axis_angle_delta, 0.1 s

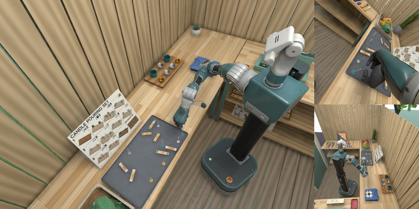R 359 -253 106, 0 1 -100, 93 38 1, 5, tips 17 33 107, 18 61 108, 6 43 74, -10 40 66, -22 39 60. Base. Camera 809 226 1187, -31 -53 -79, -82 58 -6

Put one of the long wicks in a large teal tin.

position: 0.0 0.1 -0.5; gripper: 0.4; thumb: 0.0 0.0 0.0; middle: 0.0 0.0 0.0; ring: 0.0 0.0 0.0; little: 0.0 0.0 0.0
base: 0.0 0.0 0.0
